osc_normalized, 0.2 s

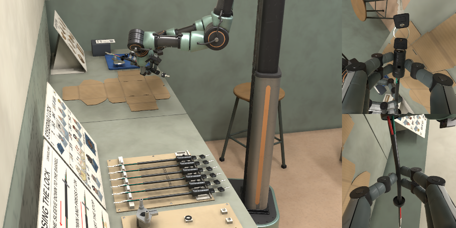R 492 5 184, 48 85 -21, -1 25 97, 3, tips 0 -11 145, 12 9 147, -12 9 146. L 403 65 166, -16 -67 -73, 46 60 -65, 15, tips 0 17 145, 12 -15 146, -12 -16 146. Base. Camera 174 1969 804, 7 -91 -41, -100 -8 1

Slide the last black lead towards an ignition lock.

[-0.051, 0.029, -0.012, 0.000, 0.000, 0.000, 1.00, 0.000, 0.000, 0.000, 0.000, 0.000, 0.000, 0.000, 0.000, 0.000, 0.000, 0.000, 0.000, 0.000, 0.000, 0.000, 0.99, 0.000, 0.000, 0.000, 0.000, 0.000, 0.000, 0.000, 0.000, 0.000, 0.000, 0.000, 0.000]
